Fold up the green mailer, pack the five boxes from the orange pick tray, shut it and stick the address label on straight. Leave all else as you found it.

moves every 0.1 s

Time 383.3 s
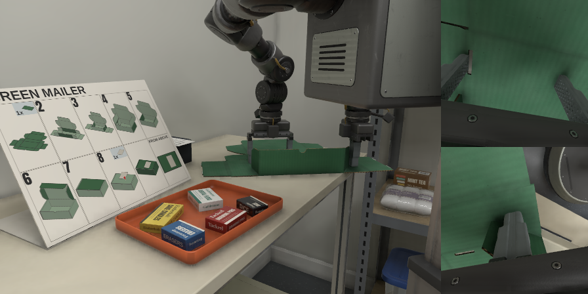C514 R595572496500600500508499400000e648474501 L536575513500600500600500508109e504472471

R470500517e472498500
R467500510e468499500
R467501501e468500499
R469501493e471504497
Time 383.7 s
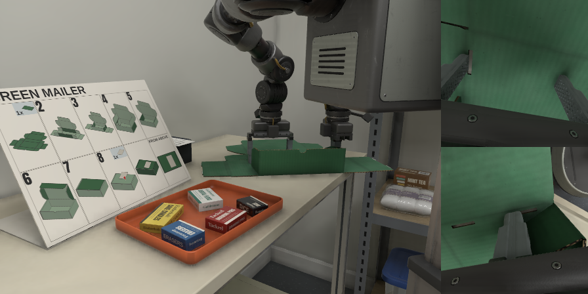C514 R581572499500600500508500400000e636474501 L536575513500600500600500508109e504472471

R473499486e475502497
R478501481
R485502480
R489500483
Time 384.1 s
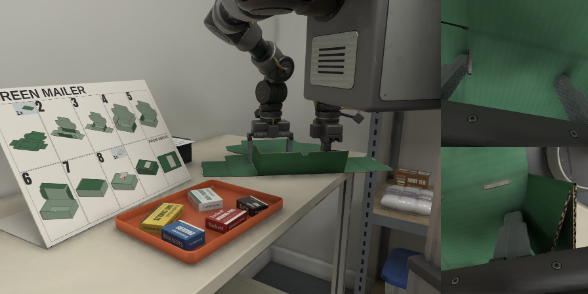C514 R574572492500600500508500400000e627475499 L536575513500600500600500508110e504472471

R495501489
R498500498
R501498514500499500500
R502495528500498500500
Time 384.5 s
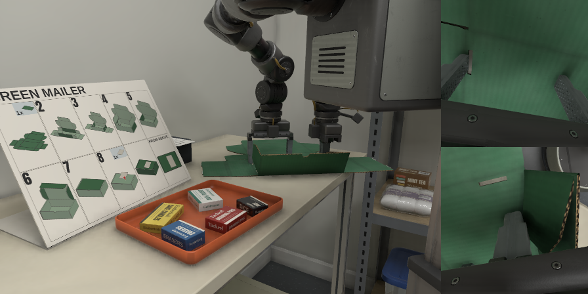C514 R573572491500600500508500400000e625475499 L536575513500600500600500508110e504472471

R507493538500493500500
R512493542500485500500
R518494541500474500500e513483502
R523495536500464500500
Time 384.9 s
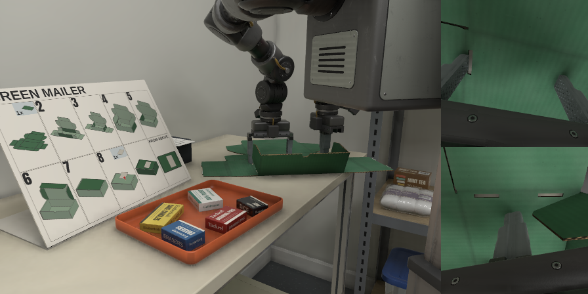C514 R578569507500600500529500404000e630470500 L536575513500600500600500508110e504472471

R526495532500458500500
R528497530500457500500
R528499531500456500500
R529502531500456500500
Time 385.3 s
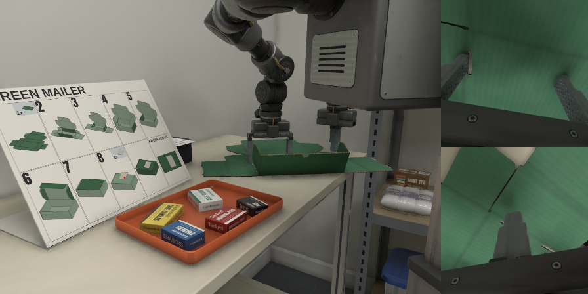C514 R589567520500600500580500440000e637464501 L536575513500600500600500508110e504472471

R529505530500457500500e514498501
R529507529500457500500e516506502
R524507525500464500500e513510501
R518506520501472500500e510509500
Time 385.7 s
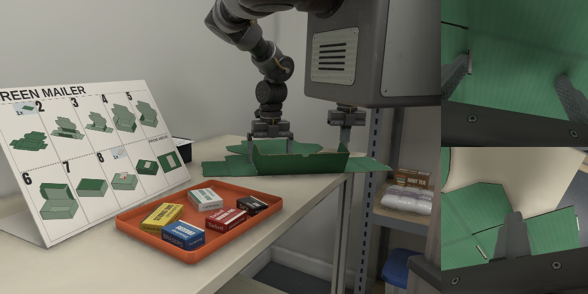C514 R602570532500600500600500499000e642465501 L536575513500600500600500508110e504472471

R509504511500484500500e504505500
Re501502500
hold
R500500501
L500507499
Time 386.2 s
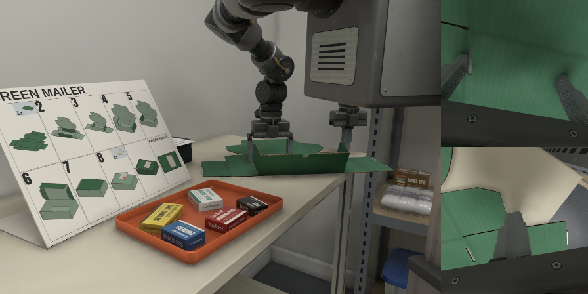C514 R604570534500600500600500508000e643467501 L536575513500600500600500508110e505472471

R501501499 L501507497
R502501495 L503507493
R503500492 L505507488
R504500490 L507507484
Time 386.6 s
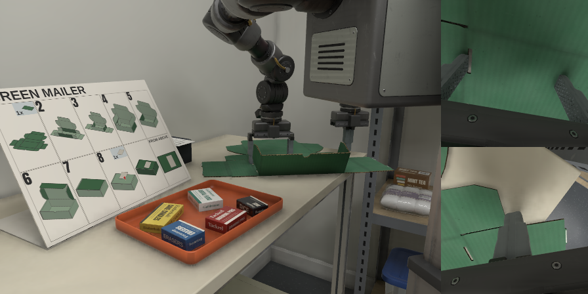C514 R605570532500600500600500508000e645466501 L537575511500600500600500508110e503472471

R504500492 L506507486
R503500495 L504507490
R501500498 L502507494
hold
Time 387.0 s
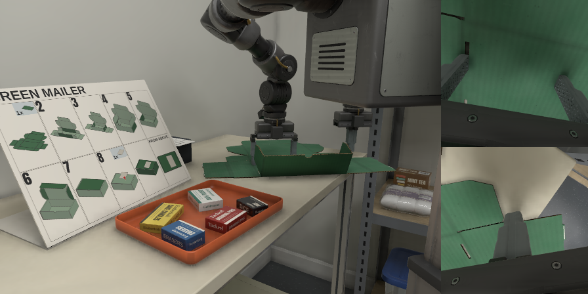C514 R606570529500600500600500508000e648466501 L538575508500600501600500508110e502471471

hold
R497507506500499500500
R494514510
R495515508
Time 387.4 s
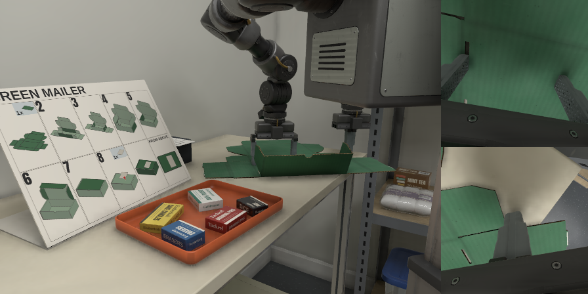C514 R605573531500600500600500509000e645468501 L538575508500600500600500508110e502471471

R497511504
R497505501
R496502499
R494502499
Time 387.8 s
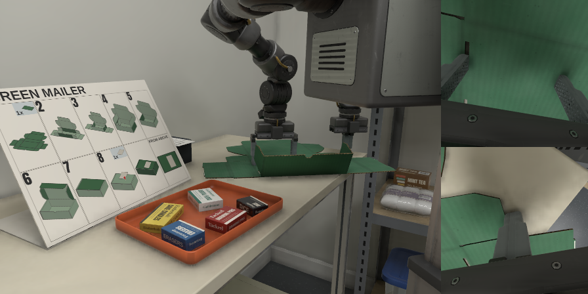C514 R604575532500600500600500509000e643470501 L538575508500600500600500508110e502471471

R493502500500500500500
hold
R493501500
R493497500
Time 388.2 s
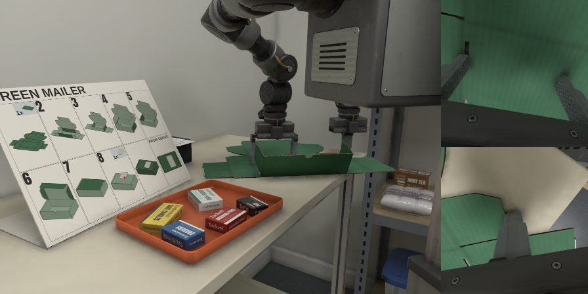C514 R604575532501600500600499508000e642470501 L538575507500600500600500508110e502471471

R493492499
R493486499
R491482499
R488479499
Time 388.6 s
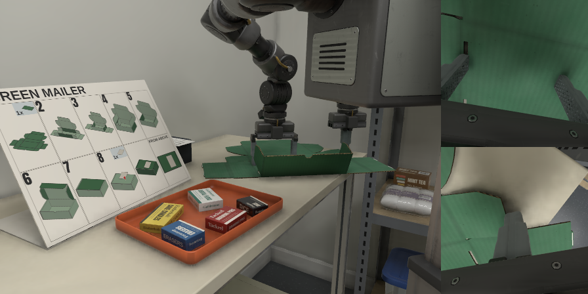C514 R603571532501600500600499509000e642467501 L539575507500600500600500508110e502471471

R485479498
R480480498
R475483497
R470486497
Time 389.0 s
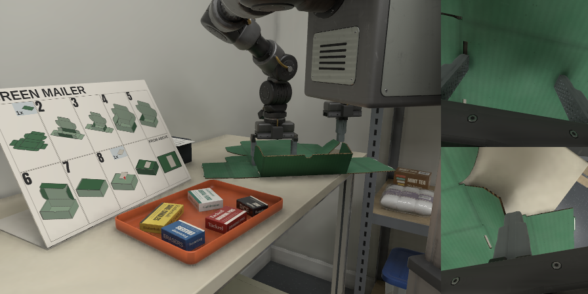C514 R597561531501600501600499508000e639461501 L538575507500600500600500508109e502471471

R467491497
R465498497
R466504497
R468506498
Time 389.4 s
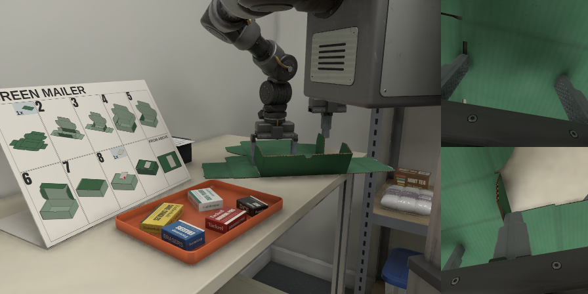C514 R583559530500600500600500509000e629461500 L539575507500600500600500508109e502471471

R471511498500500500514
R479516498
R488519499500500500526
R494519500
